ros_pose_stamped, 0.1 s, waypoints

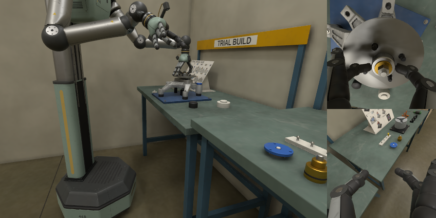R 566 -425 1130, 71 -42 -56, -52 -86 -1, 55, tips 0 -37 145, 23 100 131, 0 36 147, -23 102 129. L 629 252 958, 0 -1 -100, 81 58 0, 45, tips 0 37 133, 23 -85 143, 0 -26 130, -23 -85 141. Base. Camera 559 -1164 1088, -6 96 -28, 100 6 1
right_pose: {position: {x: 0.5657, y: -0.4246, z: 1.1300}, orientation: {x: 0.851, y: -0.239, z: 0.452, w: 0.122}}
right_gripper: {position: 0.0551}
right_thumb: {thumb_x: 0.0000, thumb_y: -0.0368, thumb_z: 0.1453}
right_index: {index_x: 0.0230, index_y: 0.1003, index_z: 0.1313}
right_middle: {middle_x: 0.0000, middle_y: 0.0360, middle_z: 0.1471}
right_ring: {ring_x: -0.0230, ring_y: 0.1022, ring_z: 0.1291}
left_pose: {position: {x: 0.6288, y: 0.2518, z: 0.9578}, orientation: {x: 0.456, y: 0.890, z: -0.002, w: 0.003}}
left_gripper: {position: 0.0453}
left_thumb: {thumb_x: 0.0000, thumb_y: 0.0365, thumb_z: 0.1334}
left_index: {index_x: 0.0230, index_y: -0.0849, index_z: 0.1426}
left_middle: {middle_x: 0.0000, middle_y: -0.0264, middle_z: 0.1303}
left_ring: {ring_x: -0.0230, ring_y: -0.0846, ring_z: 0.1411}
base: {forward: 0.0000, left: 0.0000, turn_left: 0.000}

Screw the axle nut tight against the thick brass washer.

right_pose: {position: {x: 0.5506, y: -0.4354, z: 1.1061}, orientation: {x: 0.852, y: -0.232, z: 0.455, w: 0.119}}
right_gripper: {position: 0.0675}
right_thumb: {thumb_x: 0.0000, thumb_y: -0.0440, thumb_z: 0.1453}
right_index: {index_x: 0.0230, index_y: 0.1028, index_z: 0.1288}
right_middle: {middle_x: 0.0000, middle_y: 0.0417, middle_z: 0.1470}
right_ring: {ring_x: -0.0230, ring_y: 0.1020, ring_z: 0.1294}
left_pose: {position: {x: 0.6283, y: 0.2518, z: 0.9630}, orientation: {x: 0.456, y: 0.890, z: -0.002, w: 0.003}}
left_gripper: {position: 0.0514}
left_thumb: {thumb_x: 0.0000, thumb_y: 0.0406, thumb_z: 0.1381}
left_index: {index_x: 0.0230, index_y: -0.0906, index_z: 0.1390}
left_middle: {middle_x: 0.0000, middle_y: -0.0310, middle_z: 0.1306}
left_ring: {ring_x: -0.0230, ring_y: -0.0892, ring_z: 0.1391}
base: {forward: -0.0003, left: 0.0006, turn_left: -0.001}
